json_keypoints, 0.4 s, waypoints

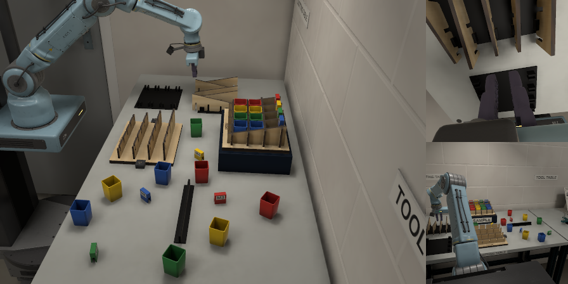R 658 160 125, 8 0 -100, 1 -100 0, 15. Base. Camera 777 -1247 731, -2 83 -55, 100 4 2
{"arm": {"points": [647.8, 160.1, 244.9, 657.5, 177.5, 125.3, 657.9, 142.5, 125.4]}, "base": [0.0, 0.0, 0.000]}

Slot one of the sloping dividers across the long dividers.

{"arm": {"points": [733.4, 211.5, 195.1, 743.8, 228.9, 75.6, 743.3, 193.9, 75.6]}, "base": [0.0, 0.5, 0.000]}
